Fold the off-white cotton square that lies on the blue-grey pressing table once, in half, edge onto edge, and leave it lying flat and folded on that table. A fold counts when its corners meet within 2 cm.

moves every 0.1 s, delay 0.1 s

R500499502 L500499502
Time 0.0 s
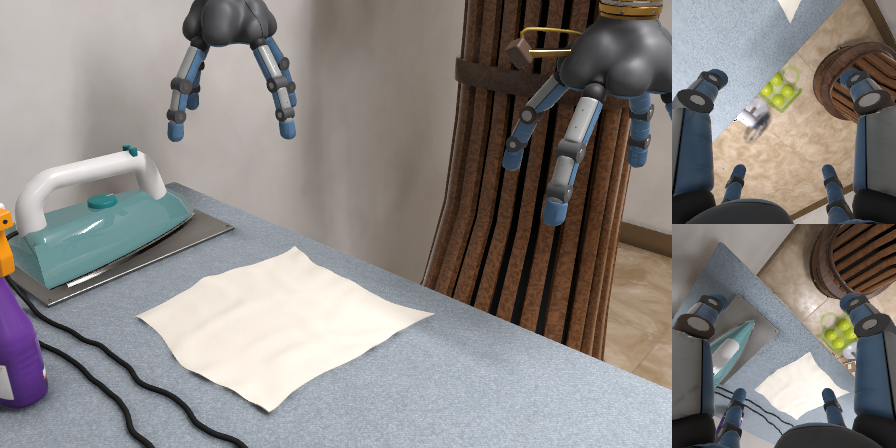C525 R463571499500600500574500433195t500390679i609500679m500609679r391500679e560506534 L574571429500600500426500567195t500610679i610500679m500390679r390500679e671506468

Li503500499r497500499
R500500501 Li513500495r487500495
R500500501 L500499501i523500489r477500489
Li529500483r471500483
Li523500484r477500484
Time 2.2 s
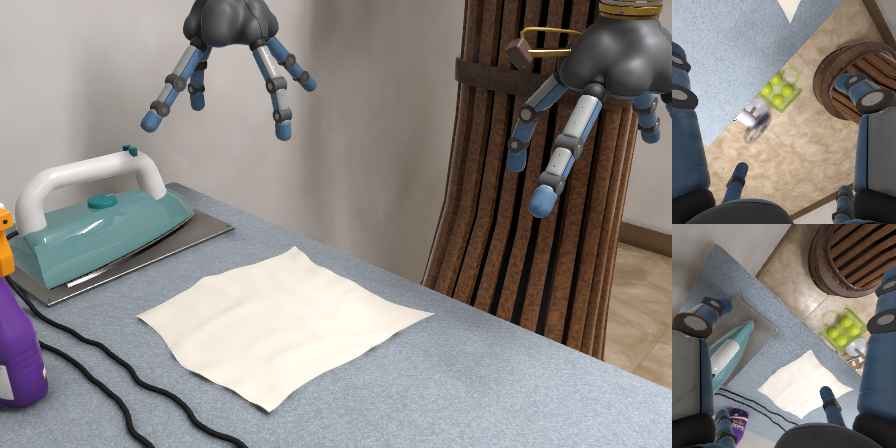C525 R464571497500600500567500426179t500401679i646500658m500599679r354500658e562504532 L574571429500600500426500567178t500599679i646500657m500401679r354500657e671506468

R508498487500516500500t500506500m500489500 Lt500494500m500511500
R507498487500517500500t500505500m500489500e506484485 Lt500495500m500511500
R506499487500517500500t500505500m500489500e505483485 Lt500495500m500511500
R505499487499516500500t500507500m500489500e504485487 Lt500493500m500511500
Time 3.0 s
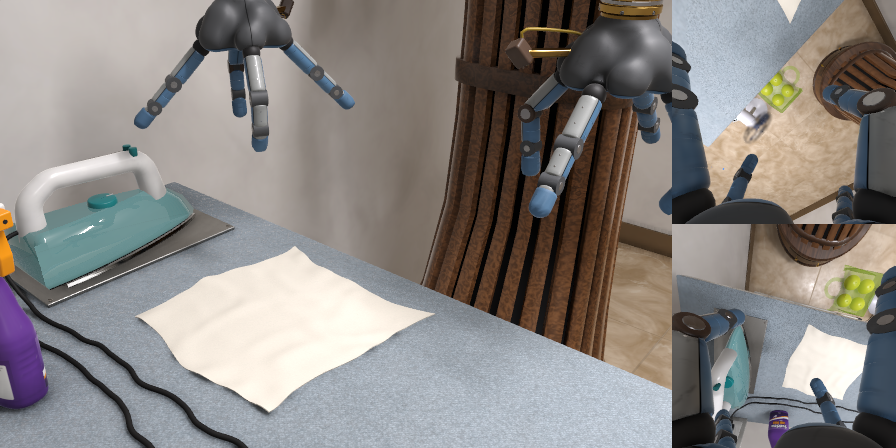C525 R469570484500600500523500403135t500418679i646500658m500573679r354500658e566491522 L574571429500600500426500567134t500581679i646500657m500428679r354500657e671506468

R503499487500514500500t500508500m500488500 Lt500492500m500512500
R502498487500514500500t500508500m500488500 Lt500492500m500512500
R502499487500514500500t500508500m500488500 Lt500492500m500512500
R502499488500513500500t500510500m500487500 Lt500489500m500512500
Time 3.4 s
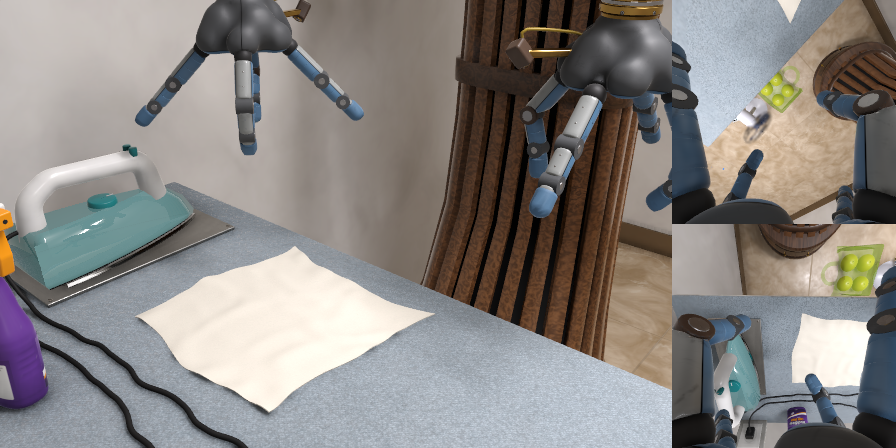C525 R471570478500600501500501400111t500428679i646500658m500559679r354500658e566486518 L574571429500600500426500567110t500571679i646500657m500442679r354500657e671506468

R502499488499513500500t500511500m500487500 Lt500488500m500513500
R501499488500513501500t500512500m500487500 Lt500488500m500513500
R501499488500513501500t500512500m500487500 Lt500487500m500513500
R500499488499513500500t500513500m500494500e495488489 Lt500487500m500506500
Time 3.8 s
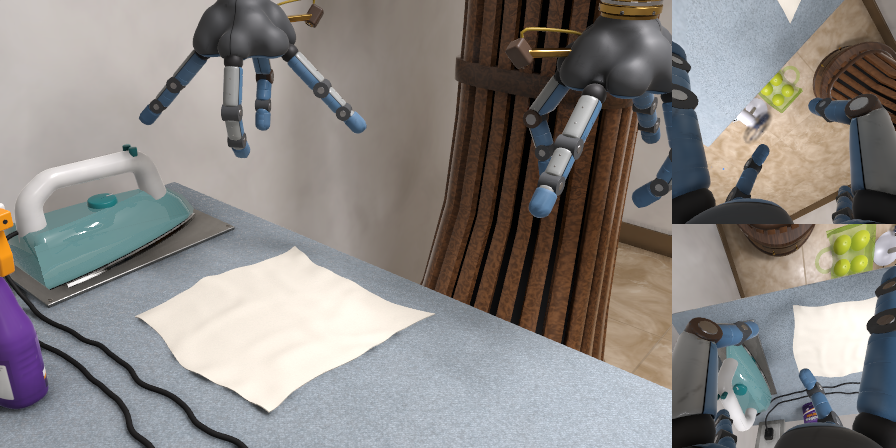C525 R471570472500600500480500402082t500443679i646500658m500544679r354500658e565483514 L574571429500600500426500567080t500556679i646500657m500457679r354500657e671506468

R499499489499512500500t500513499m500494499 Lt500487500m500505500
R499499488500512500500t500513499 Lt500487500
R499499489500512500500t500501499m500496499 Lt500497499i499500501m500507498r501500501
R498499489500512500500t500506498i498500502m500487496r502500502 Lt500490496i496500504m500518493r504500504
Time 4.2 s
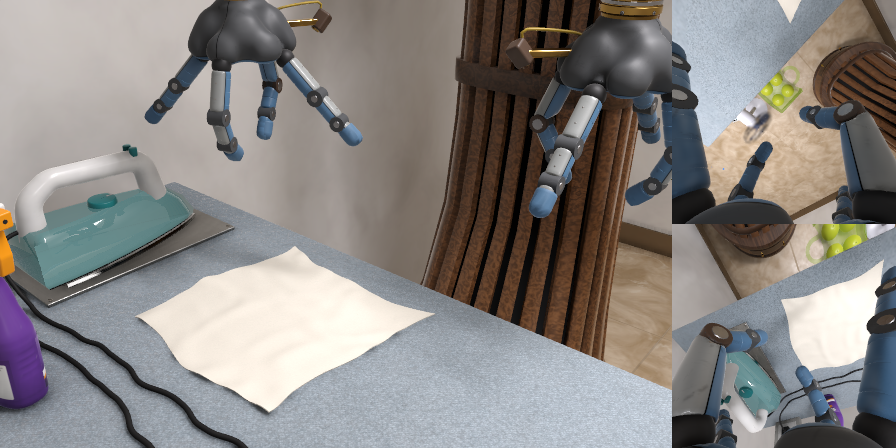C525 R471570466500600500462500408062t500457678i646500658m500539679r354500658e563478511 L574571429500600500426500567060t500541679i646500657m500462679r354500657e671506468

R498499489499512500500t500502500i500500499m500499500r500500499 Lt500498499i499500500m500501499r501500500
R497499490499511500500t500503501 Lt500492498i499500501m500506498r501500501
R497499490500511500500t500502501i501500499r499500499 Lt500502502i503500498m500490504r498500498
R497499489500511500500t500503501i503500497r497500497 Lt500501501m500497501
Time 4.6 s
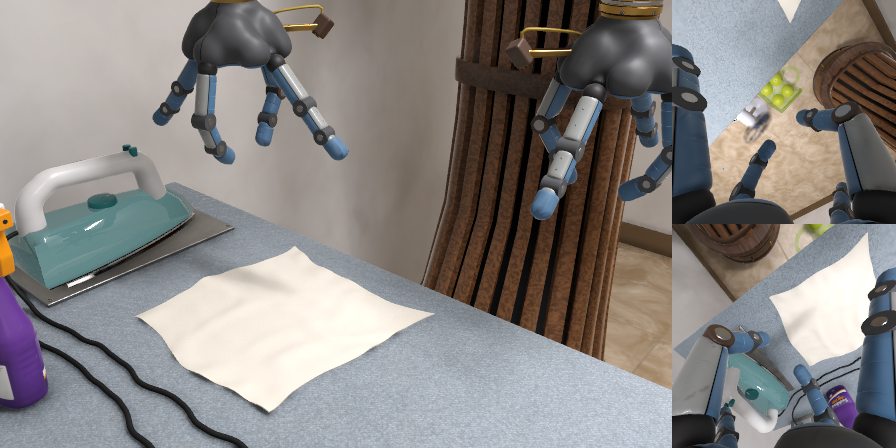C525 R470570461500600500445501416058t500459679i642500661m500536678r358500661e559476508 L574571429500600500426500567047t500536677i643500660m500469677r357500661e671506468

R496504490500511500500t500507497i502500498m500490496r498500498 Lt500502502m500493503r496500496
R495512490499510500500t500502500i504500497m500501500r496500497e486497495 Lm500496501r496500496
R495523489499510500500i505500496m500502501r495500496e482502497 Lm500497501
R494533489499509501500e477509499 Lr495500496
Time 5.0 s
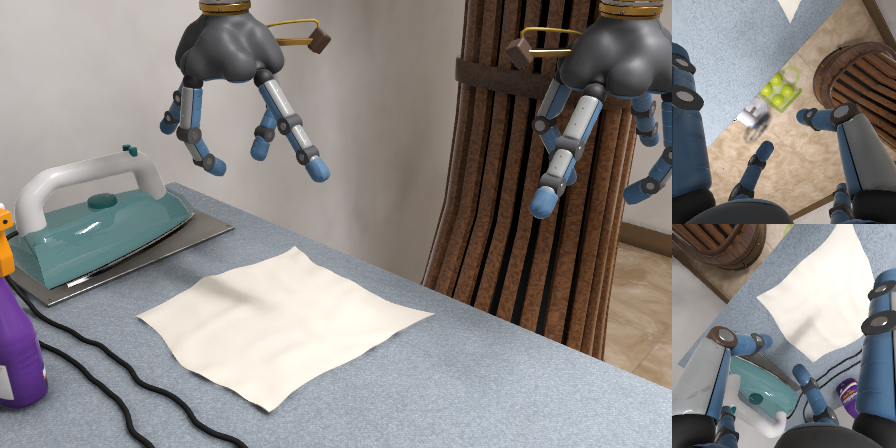C525 R468576455501600500432501426052t500463678i644500659m500535678r356500659e553475506 L574571429500600500426500567056t500538679i645500659m500463679r357500660e671506468

R493542490500509501500i502500498r498500498 Lr497500497
R493547489499509500500 Lr497500497
R493543491499507500500 Lr499500499
R495532494498505500500
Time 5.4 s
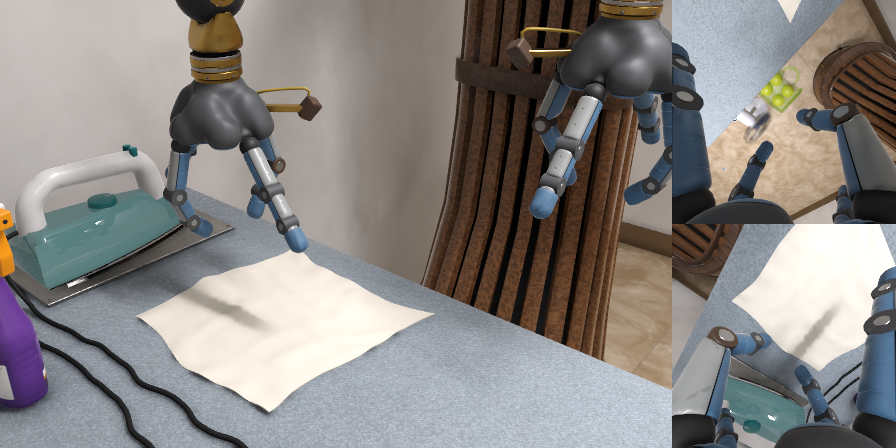C525 R464595450500600502423501436055t500462679i644500660m500537679r356500660e540482507 L574571429500600500426500567056t500538679i645500659m500462679r354500657e671506469

R497518497498503500500i503500497r497500497
hold
hold
hold
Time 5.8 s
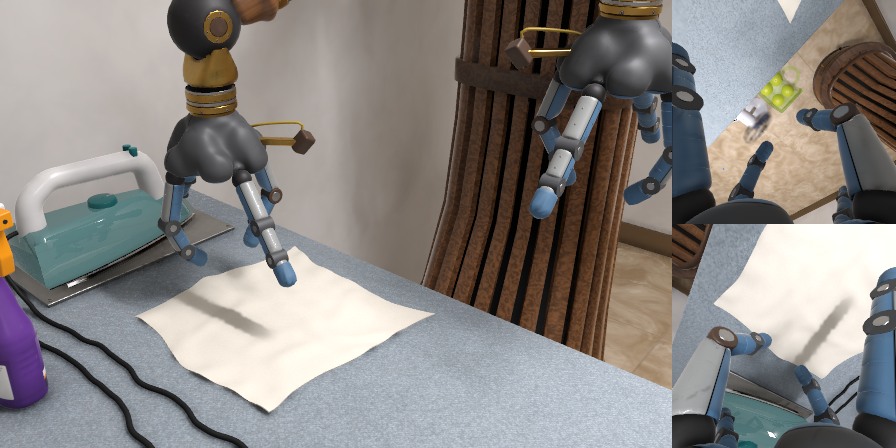C525 R464600449500600500422501438055t500462679i644500660m500537679r356500660e536483508 L574571429500600500426500567056t500538679i645500659m500462679r354500657e671506469

hold
R500500502
L499499502
R499499503 L499498503
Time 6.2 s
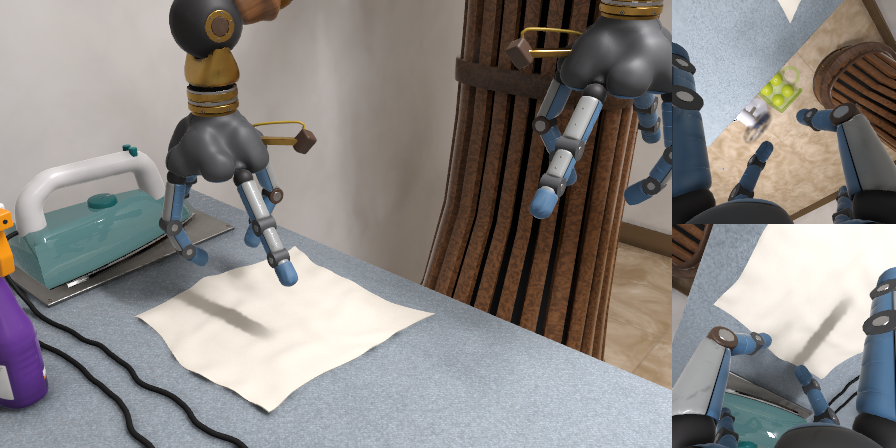C525 R464600449500600500422500438055t500462679i644500660m500537679r356500660e536484508 L574571429500600500426500567056t500538679i645500659m500462679r354500657e671506469

hold
hold
hold
hold
Re497506504
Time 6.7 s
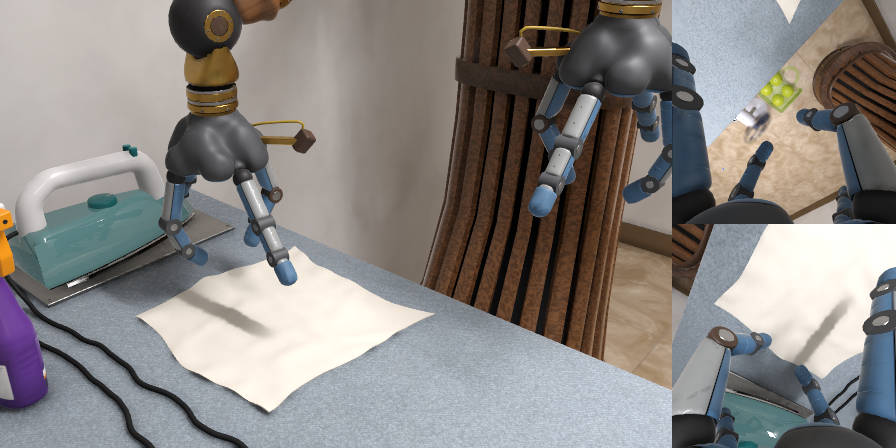C525 R464600449500600500422500438055t500462679i644500660m500537679r356500660e536484508 L574570430500600500426500567056t500538679i645500659m500462679r354500657e671506469

Re497515510
Re496519513 L500499502
Re495518514
R500500502e494517514
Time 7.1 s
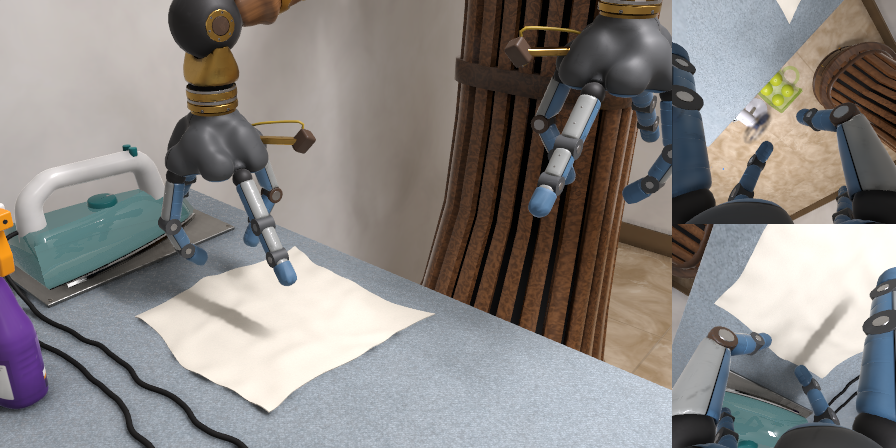C525 R463600449500600500422500438055t500462679i644500660m500537679r356500660e536491514 L574570430500600500426500567056t500538679i645500659m500462679r354500657e671506469

Re492517514
Re491516514
Re491514513
Re490514513
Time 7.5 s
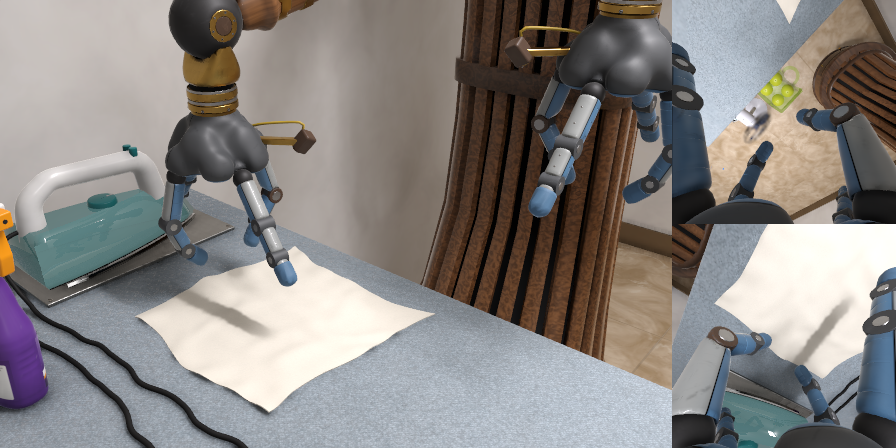C525 R463600449500600500422500438055t500462679i644500660m500537679r356500660e534498520 L574570430500600500426500567056t500538679i645500659m500462679r354500657e671506469

Re489513513
Re489512512
Re488511512
Re487510512
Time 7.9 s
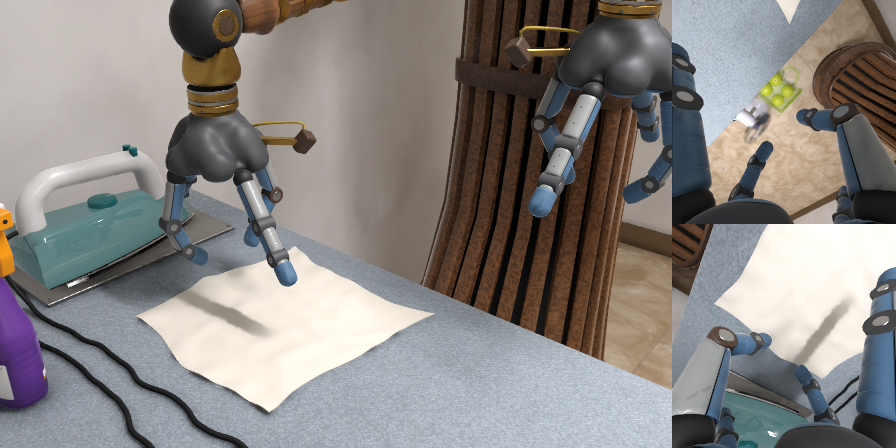C525 R463600449500600500422500438055t500462679i644500660m500537679r356500660e530505526 L574570430500600500426500567056t500538679i645500659m500462679r354500657e671507469

Re487508511
Re486508510
Re486507510
Re486506509
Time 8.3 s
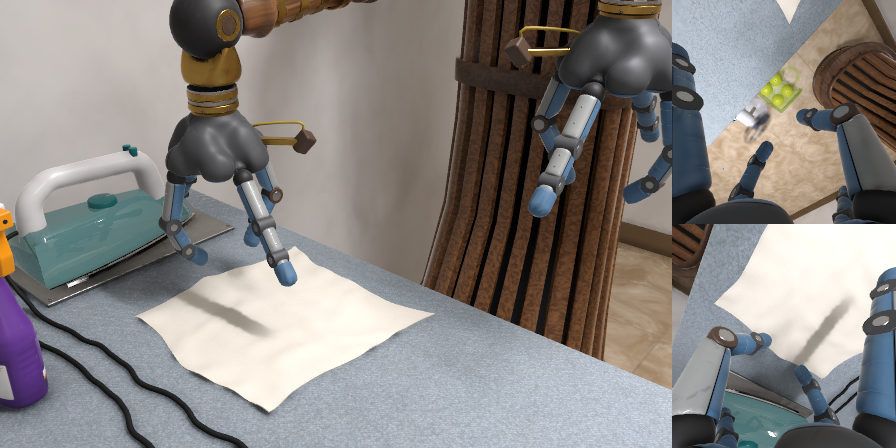C525 R464600449500600500422500438055t500462679i644500660m500537679r356500660e525509531 L574570430500600500426500567056t500538679i645500659m500462679r354500657e671506469

R500499502e486505509
Re486505508
hold
hold
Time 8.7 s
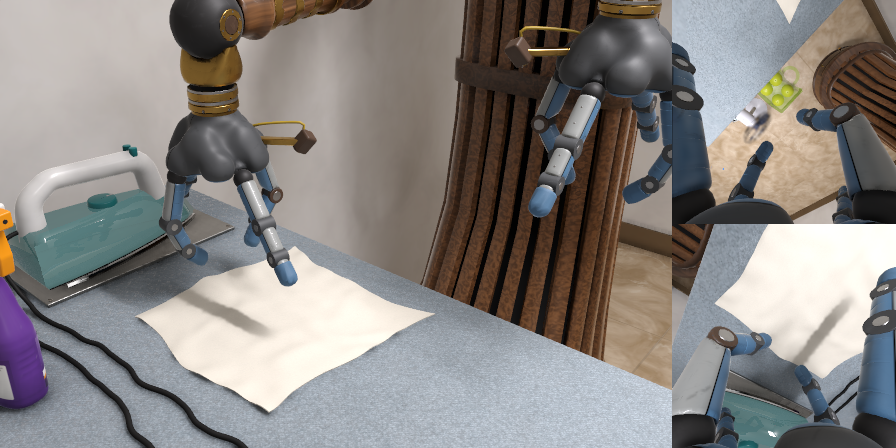C525 R464600449500600500422500438055t500462679i644500660m500537679r356500660e521511535 L574570430500600500426500567056t500538679i645500659m500462679r354500657e671506469

hold
hold
L500500502
L500501503
L501503503500501500500
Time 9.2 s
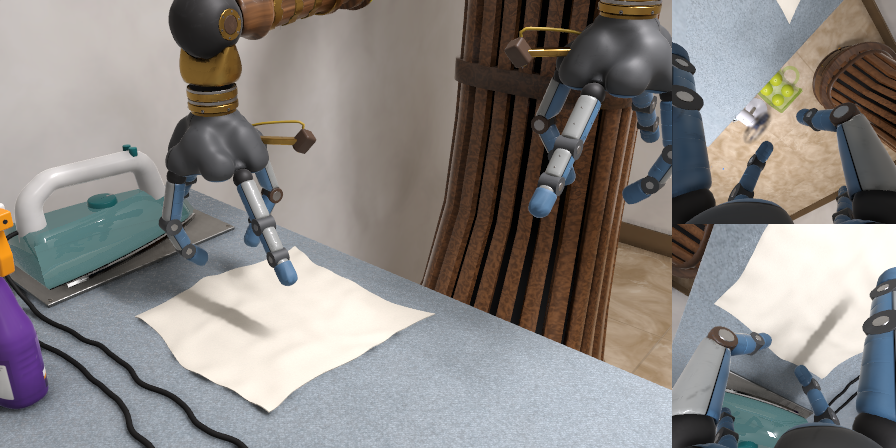C525 R464600449500600500422500438055t500462679i644500660m500537679r356500660e521511535 L574571430500600500426500567056t500538679i645500659m500462679r354500657e671506469

L502505504501502501500e499504506
L502508505501502501500e498506509
L501510506501502501500e497507509
L502511507502502501500e497507510
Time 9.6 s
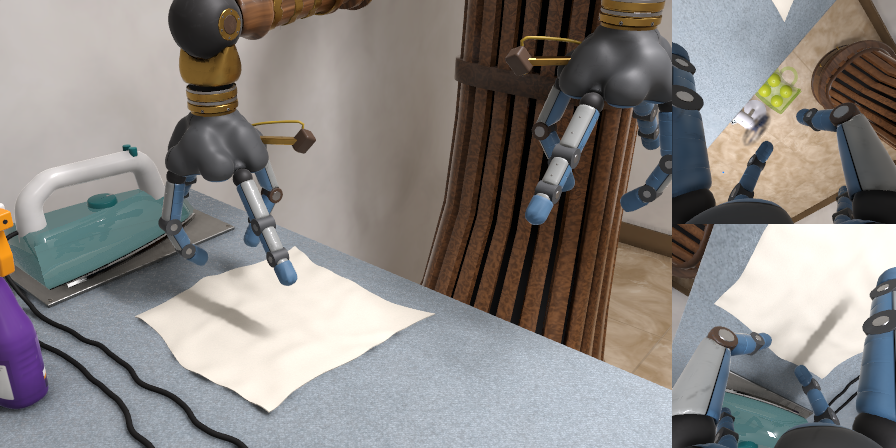C525 R464600449500600500422500438055t500462679i644500660m500537679r356500660e521511535 L575574432499600502428498570056t500538679i645500659m500462679r354500657e671509473

L502512508502503501500e497508513
L501514509502504502500e497509515
L501515510502504502500e496510516
L501517510502504502500e495511517
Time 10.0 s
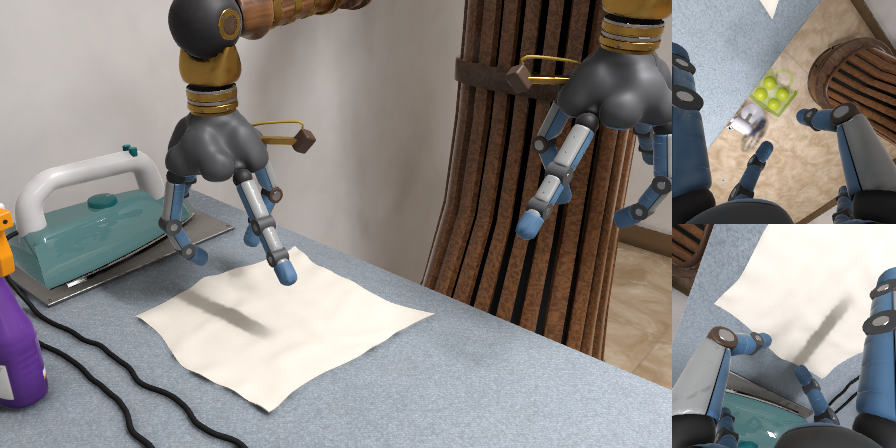C525 R463600449500600500422500438055t500462679i644500660m500537679r356500660e521511535 L576581435497600506432493573056t500538679i645500659m500462679r354500657e671512479

L499518511502504503500e494511518
L498518512502505503500e493511520
L496519513502506503500e491512521
L494519513502506504500e489513522
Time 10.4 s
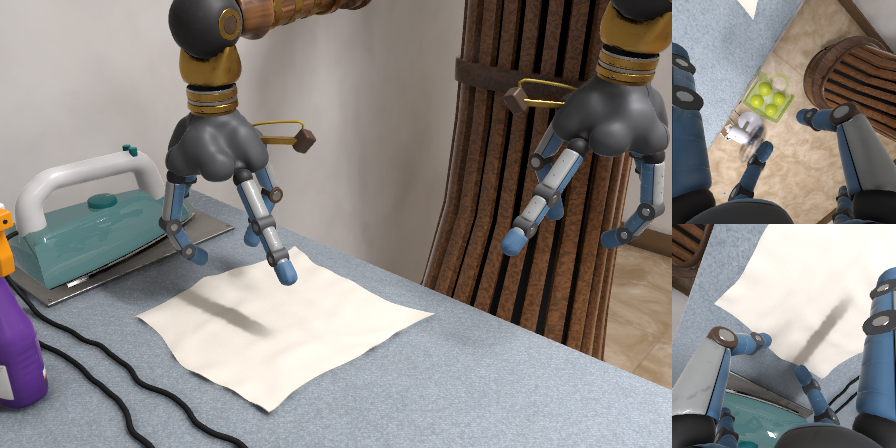C525 R464600449500600500422500438055t500462679i644500660m500537679r356500660e521511535 L574590440492599510439488578056t500538679i645500659m500462679r354500657e668517489

L493519513502506504500e488513523
L491519513501507505500e486513523
L489519512501507505500e484512523
L487518512501507506500e482512522
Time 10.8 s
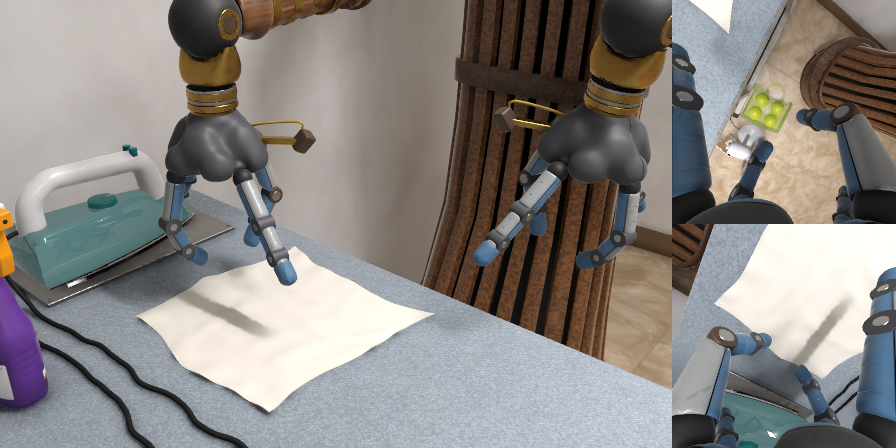C525 R464600449500600500422500438055t500462679i644500660m500537679r356500660e521511535 L570599445486598513448481584056t500538679i645500659m500462679r354500657e663522499

L484518511500508506500e480512521
L481517510499509506500e478512521
L479514509498509506500e475511520
L477513508498509507500e474511518
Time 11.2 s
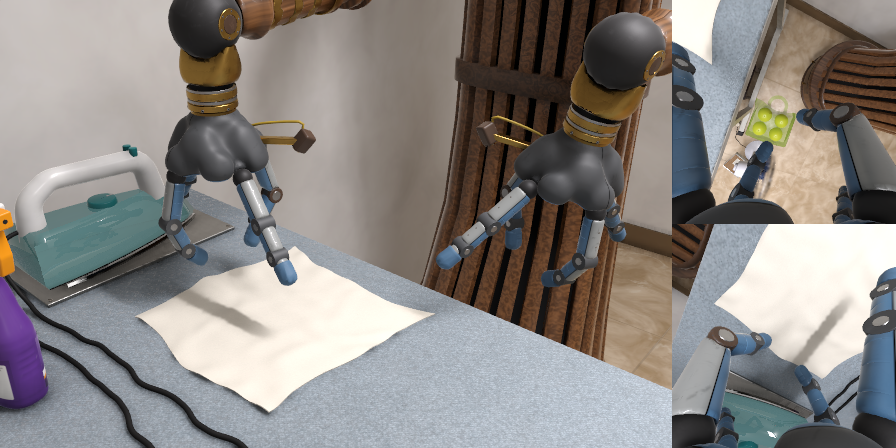C525 R464600449500600500422500438055t500462679i644500660m500537679r356500660e521511535 L562606449479597515462478590056t500538679i645500659m500462679r354500657e654527508

L474512507498509507500e472510516
L471510506497509506500e469509514
L468507505496510506500e467508512
L465505504496511506500e465508509
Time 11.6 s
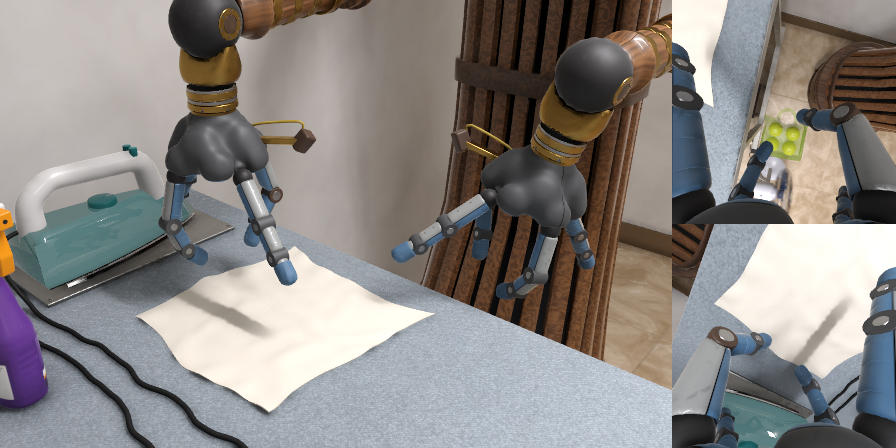C525 R464600449500600500422500438055t500462679i644500660m500537679r356500660e521511535 L549611451471595515479478595056t500538679i645500659m500462679r354500657e641531515

L463502503496512506500e464506506
L462500501496512505500e463505503
L462499499496512504500e462503499
L460497497495513504500m509493503e461502496
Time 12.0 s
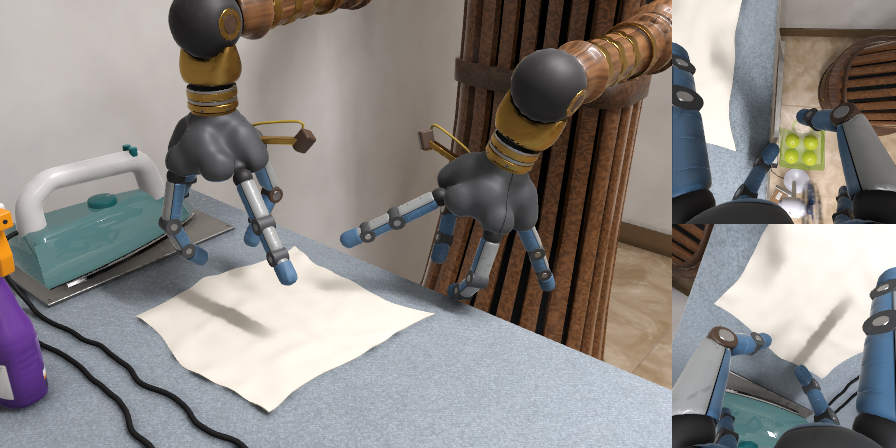C525 R464600449500600500422500438055t500462679i644500660m500537679r356500660e521511535 L534612451467593516498482598045t500538679i645500659m484474673r354500657e627533516

R500500501 L458495493494514504500m518486507e460501493
L457493487493515504500m527478511
R497501501 L464496486494516501500m517481507
L473496485494515500500m503495501
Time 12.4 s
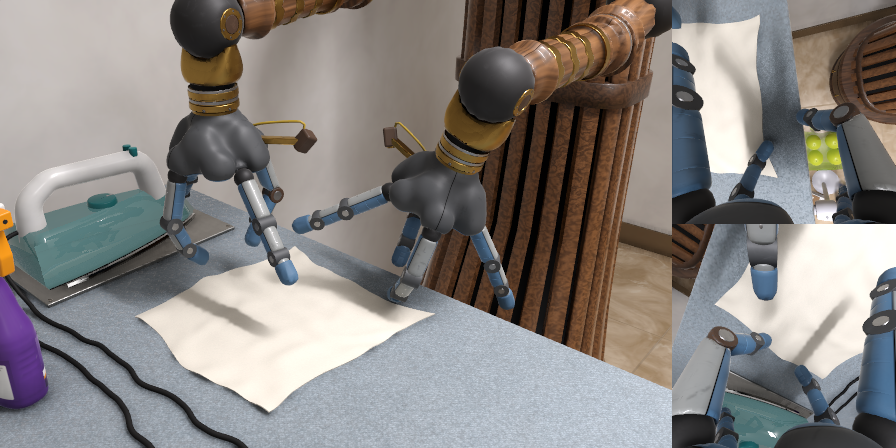C525 R463600449500600500421500438055t500462679i644500660m500537679r356500660e520511535 L517611447468593516520490598059t500538679i645500659m503459680r354500657e610533512

L481495483494514499500m498501499e472495483
R503497503 L487494481494513498500m496504499e475494480
L486492472492516498500m496504499r503495503e471492475
R500500501 L484489465491518498500m497503499r503485504e469490473
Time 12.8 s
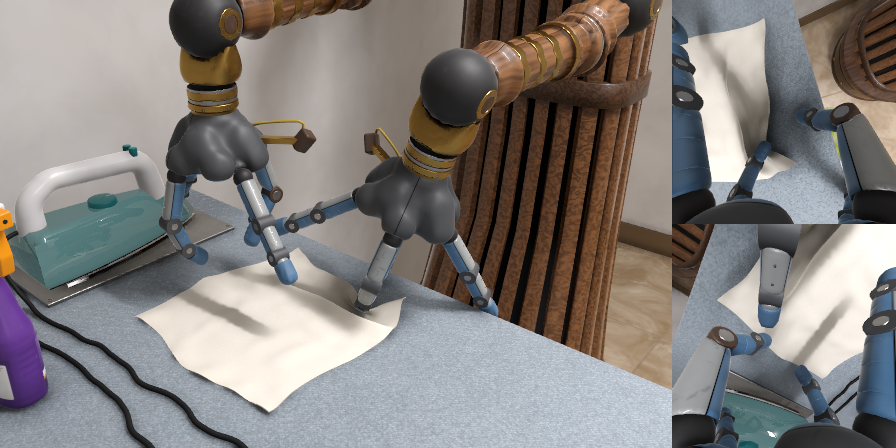C525 R464600450500600500422500438055t500462679i644500660m500537679r356500660e521512536 L513611440473595515532495595057t500538679i645500659m501461679r354523654e601531506

L483489461490522497500r502475504e469489470
L482488453489528498500m500501500r500472503e469487466
R498502498 L509512516506495499500r501485501e509503508
R502499500 Lr499499499
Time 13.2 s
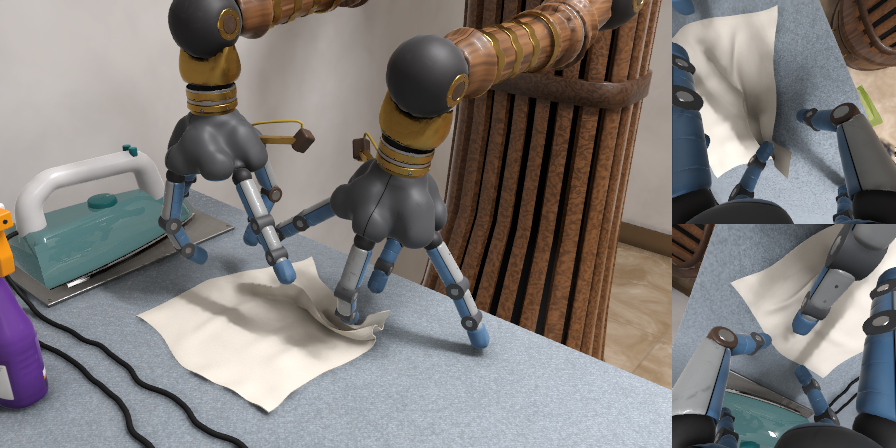C525 R462601448501600500422501438055t500462679i644500660m500537679r356500660e520511535 L509610431478597513536495593056t500538679i645500659m500463679r353495656e595529500

L515503524502495502500r502503502
L507501510r503504503
R503499503 L504502507r503505503
Lr504506504
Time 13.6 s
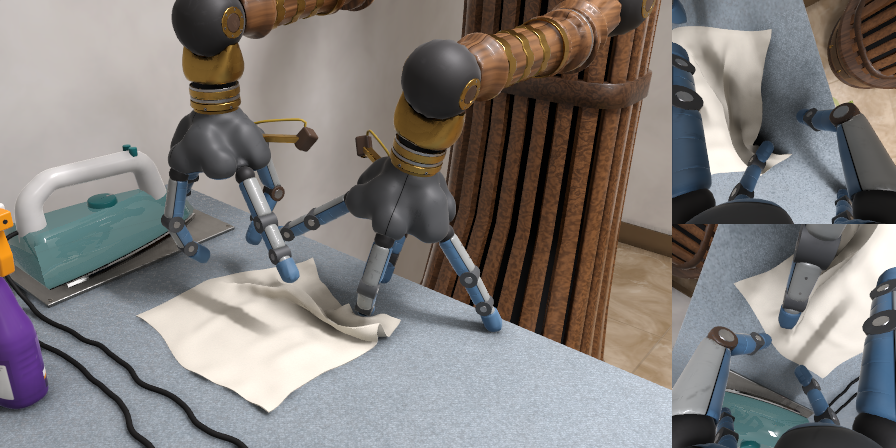C525 R465600450500600500422500438055t500462679i644500660m500537679r356500660e522512536 L513610437478597513534495594055t500538679i645500659m500463679r352493655e599530504

L500504502r504508504
L501503502502499502500r504508504
L504498505501502501500r506509505
R501498503 L507493508499505501500r506508506
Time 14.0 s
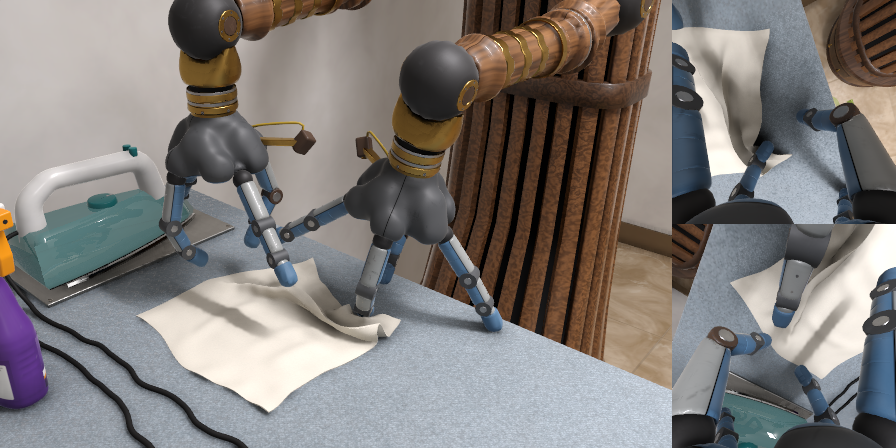C525 R463600449500600500422500438055t500462679i644500660m500537679r356500660e521511535 L513610437480597513537495593055t500538679i645500659m500463679r353501656e598530504

L509489508497509500500r505506505
L510487505496512498500r500499500
L509488501496514496500r498495499
L508490498495515495500r497495497
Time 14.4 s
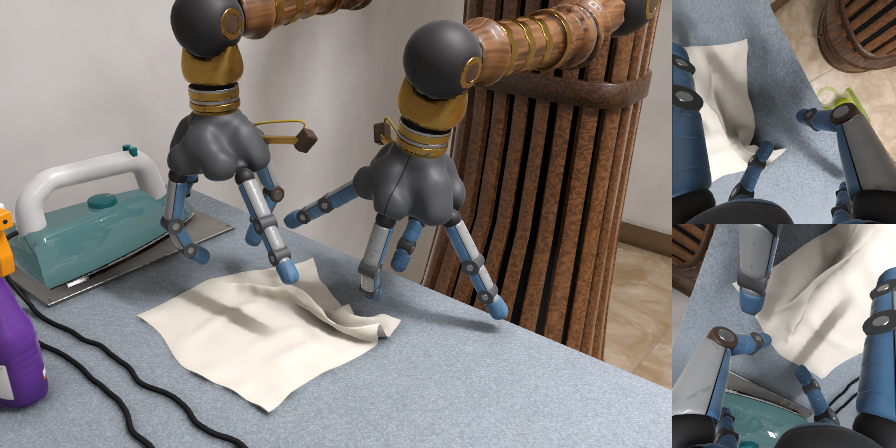C525 R464600450500600500422500438055t500462679i644500660m500537679r356500660e521512536 L517605439485598511553499585055t500538679i645500659m500463679r358503661e601531506

L508491497495515496500r496497496
L509492496495514496500
R501499502 L511494494495514495500
L511495494495513495500
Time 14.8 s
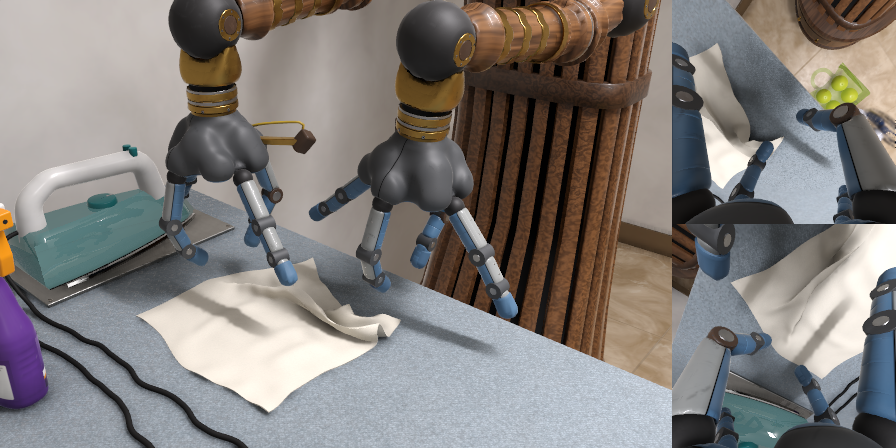C525 R464600449500600500422500438055t500462679i644500660m500537679r356500660e521512536 L521602436494600505571501571055t500538679i645500659m500463679r354500657e601531506

L508497495496511497500
L505498496497508498500
hold
L501499500
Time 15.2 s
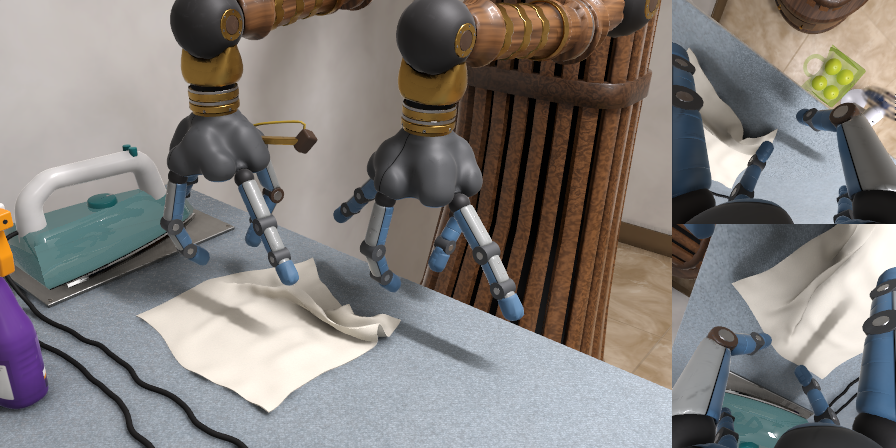C525 R464600449500600500422500438055t500462679i644500660m500537679r356500660e521512536 L524601433497600502579501562055t500538679i645500659m500463679r354500657e601531506

hold
hold
L500499502
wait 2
L501499502
hold
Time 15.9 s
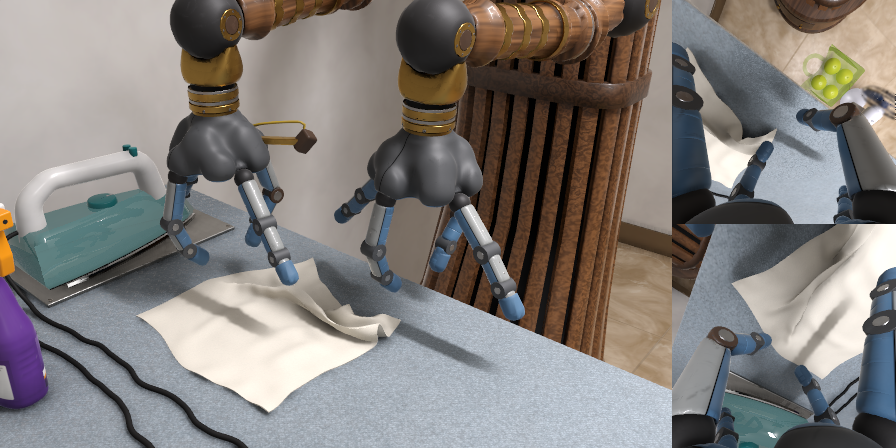C525 R464600449500600500422500438055t500462679i644500660m500537679r356500660e521512536 L524601434497600502578501562055t500538679i645500659m500463679r354500657e601531506

hold
hold
R506499505499505502500 L499499498501505498500
R512499508498510504500 L498499494501509496500
R518500511498514505500 L498499492501513495500
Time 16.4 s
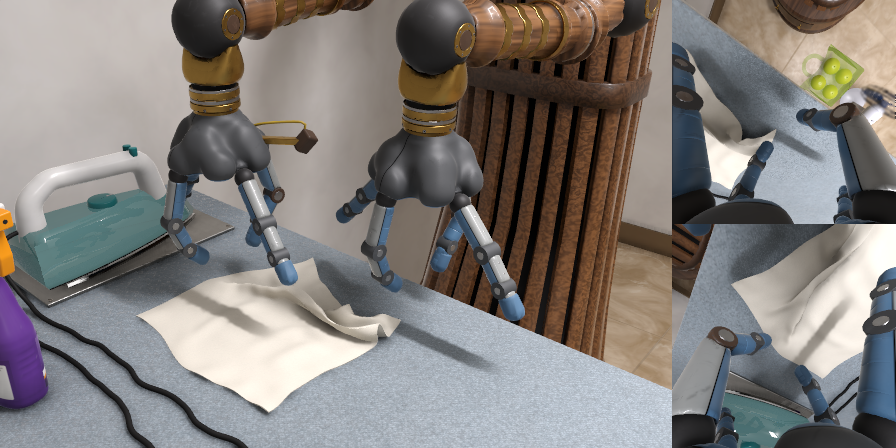C525 R465600450498600499418498442055t500462679i644500660m500537679r356500660e524514539 L524601433499600502581499558055t500538679i645500659m500463679r354500657e599530504

R521500513497516506500 L498499491502515494500
R520500513497515506500 L498499491502514494500
R517501511498514505500 L498499493501513494500
R515502509498512504500 L498500494501512495500
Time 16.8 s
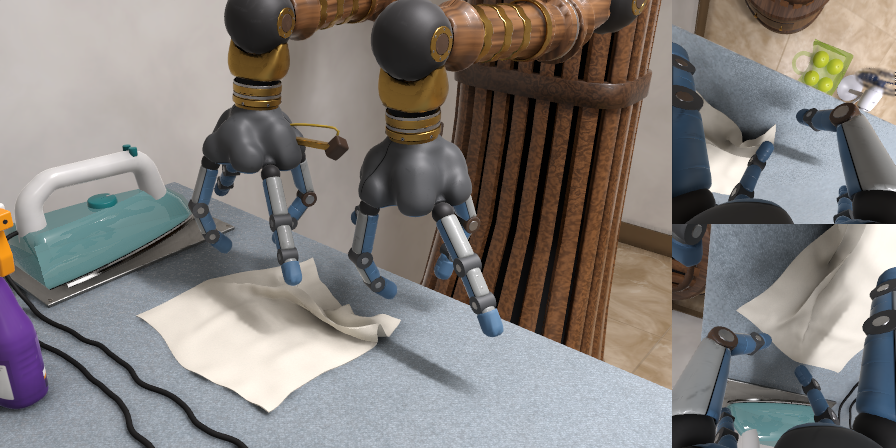C525 R473600455489599496408488463055t500462679i644500660m500537679r356500660e532521550 L524601429509600505591490539055t500538679i645500659m500463679r354500657e592528498

R513502508499510503500 L498500495501509496500
R509502507499507502500 L499500496500507497500
R506503505499505502500 L500502498500505498500
R504507503499503501500 L500506500
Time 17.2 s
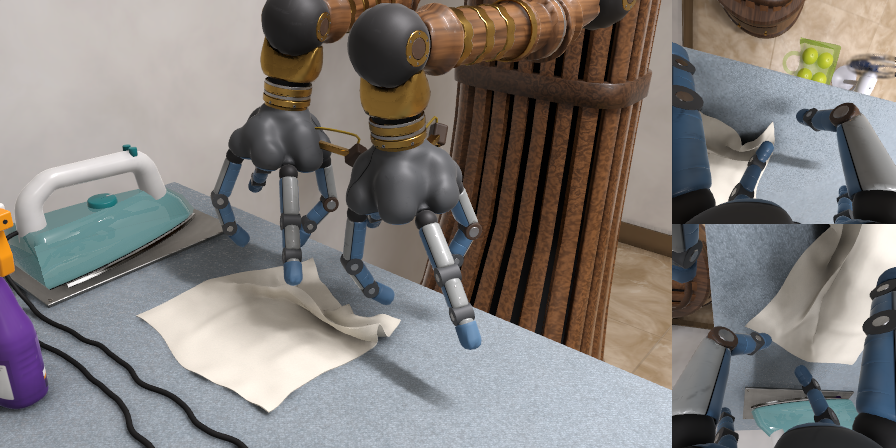C525 R478602458484599496404483476055t500462679i644500660m500537679r356500660e535524556 L523602426515599504595484526055t500538679i645500659m500463679r354500657e588526495

R503511502500501500500 L500509501
R501514502 L500513501
R500515501 L499515501
R500513501 L500513501
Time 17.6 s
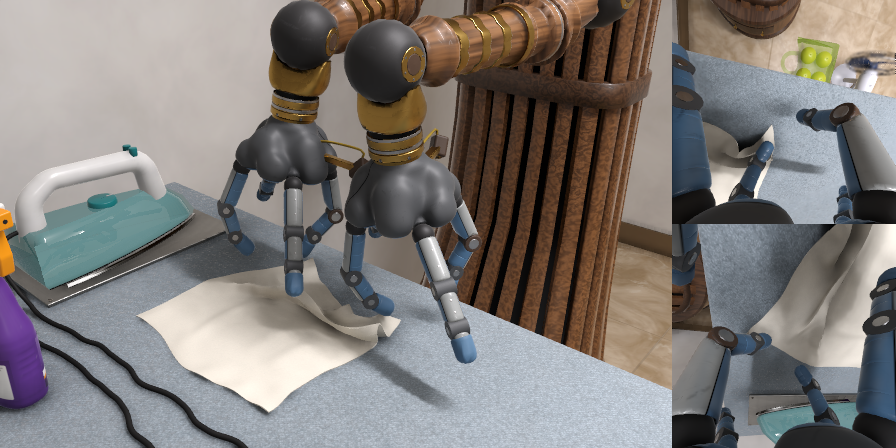C525 R479607458483599496404483478055t500462679i644500660m500537679r356500660e534523555 L523607426516599504595484525055t500538679i645500659m500463679r354500657e588526494

R500510501 L500510501
R501506502 L501506502
R500504502 L501504502m500499500
R499504503 L503504503500501500500
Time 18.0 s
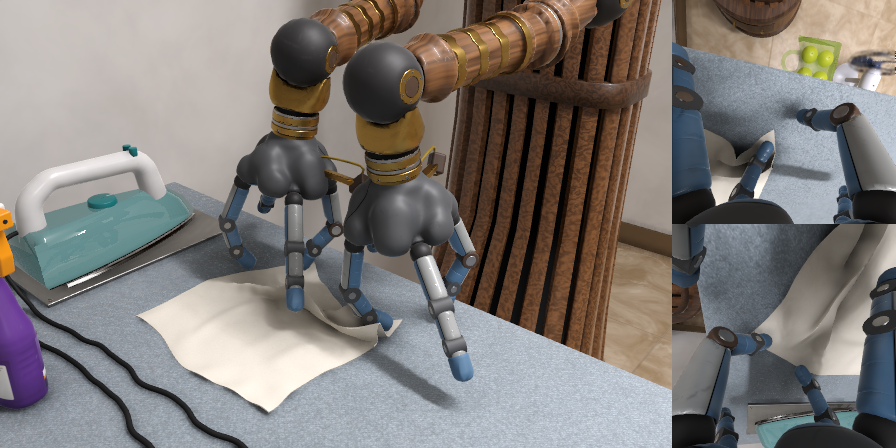C525 R479610458484599496404483478053t500464678i644500660m500537679r356500660e534523554 L523611426515599504595485526055t500538679i645500659m500464678r354500657e587526494

R497504505 L506504503
R496504508t500497502 L510503505
R495504512 L513503506m501499502
R495503514t500496503 L514503507
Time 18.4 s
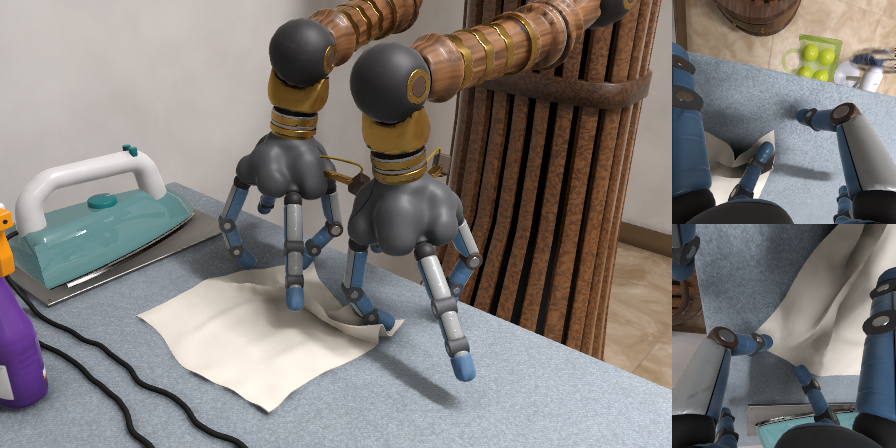C525 R479611459485599496404484478052t500465677i644500660m500537679r356500660e534524556 L525611426514599503596486525056t500538679i645500659m499463678r354500657e590527496

R495503515t500495503 L515503508
R496504515t500494503 L515504509
R496504515t500493503 L515504508
R495504515 L515504508
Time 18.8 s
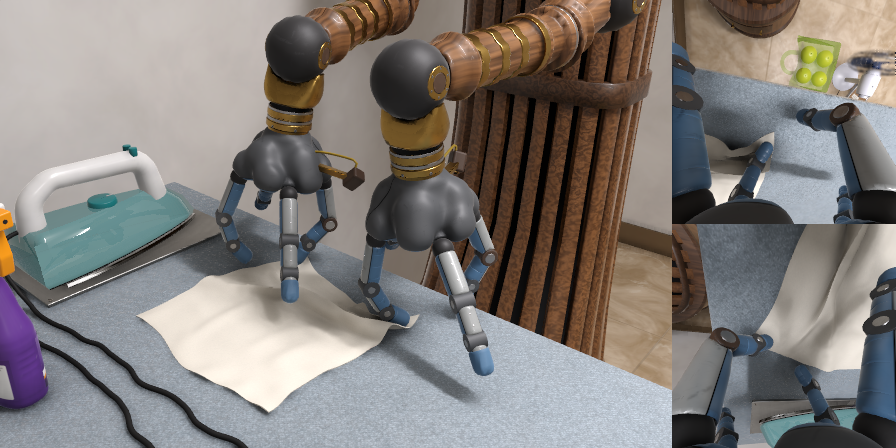C525 R477610464484599495404484478052t500466678i644500660m500537679r356500660e533526561 L530611429513599503596486525057t500538679i645500659m499462679r354500657e595529499

R495504513t500492503 L515504507m502501501
R496505512t500492502 L513504507
R496505512 L511504506
R497505510t500492502 L508504505
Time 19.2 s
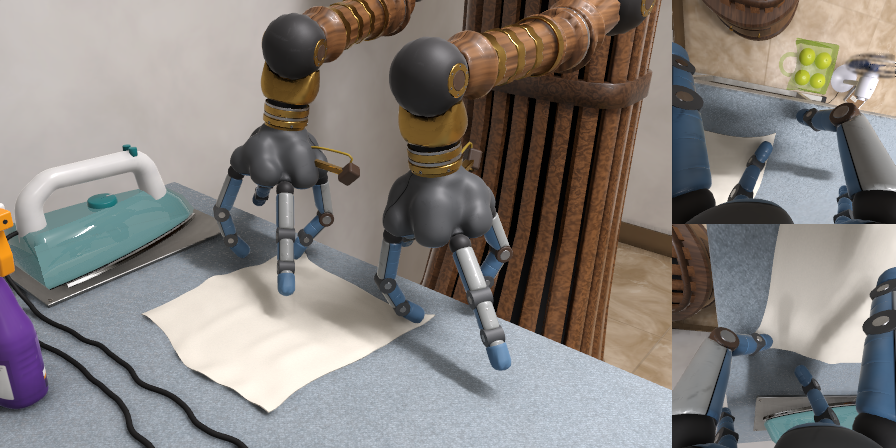C525 R476610467485599495404484479054t500464678i644500660m500537679r356500660e532527564 L534611430513599503596487525057t500538679i645500659m501461679r354500657e598530502

Rt500492503 Lm500502501
hold
Lm499503501
R499503506 L504503503m498503500
R499495506 L504495502
R498487504t500493503 L503486501m498504500
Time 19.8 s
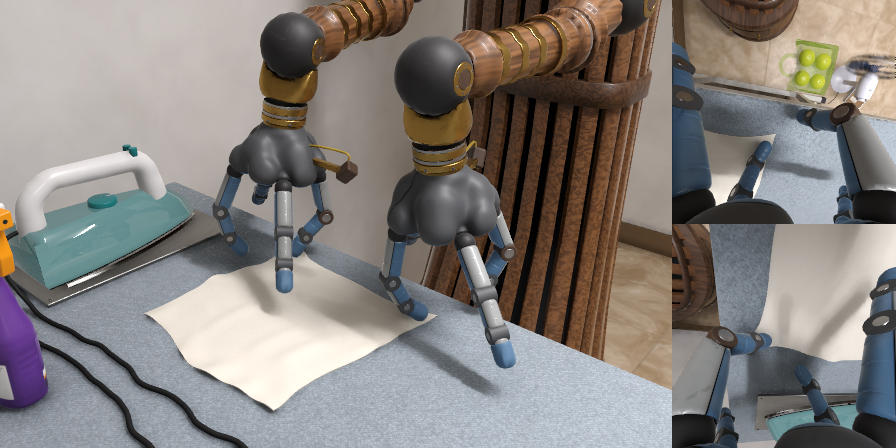C525 R475610468485599495404484479057t500461679i644500660m500537679r356500660e532527565 L535610431514599504596486525057t500538679i645500659m501461680r354500657e599530502

R497483499501498501500e503497493 L495482498500498499500m499501500
R496485494501496499500t500504499e503494486 L488485495500496500500
R494490488501492497500t500506498 L479490489499493502500m500499499
R491494484502488496500t500506498 L470494484498489503500m500499499
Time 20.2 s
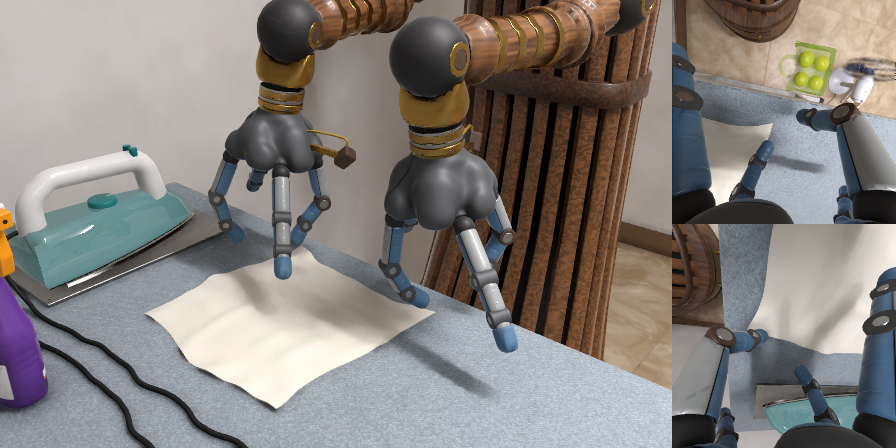C525 R474604467485599496405485474060t500457681i644500660m500537679r356500660e533526561 L532604429514599504595486529055t500538679i645500659m500464680r354500657e595529499

R490497482502487496500 L466496483498488504500
R490498482502488496500 L467497483498489504500
R491498484502489496500 L470498485498490504500
R492498485501489496500 L471498486497490505500
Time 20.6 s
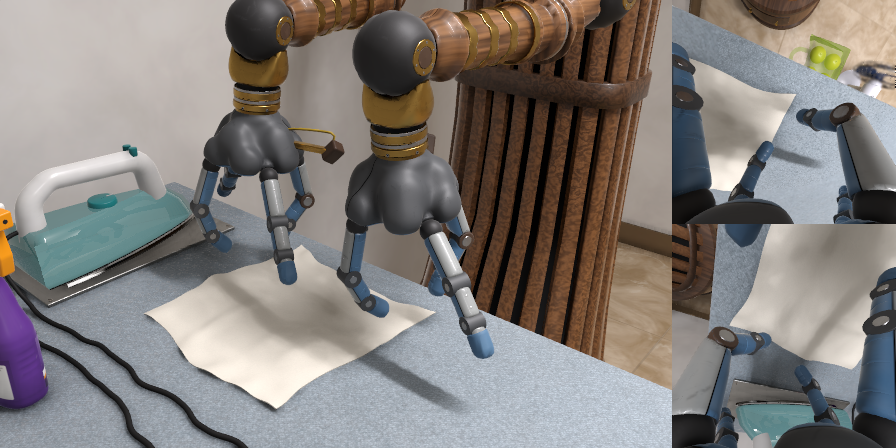C525 R470603458493600497411492456056t500462679i644500660m500537679r356500660e529520548 L517603421508600503589491545055t500538679i645500659m500463679r354500657e585524491

R492499485501489496500 L472499486497490505500
R491499485501490497500 L472499486498491504500
R492499488501492497500 L477500489498492503500
R495500492501495498500 L484500493498494503500
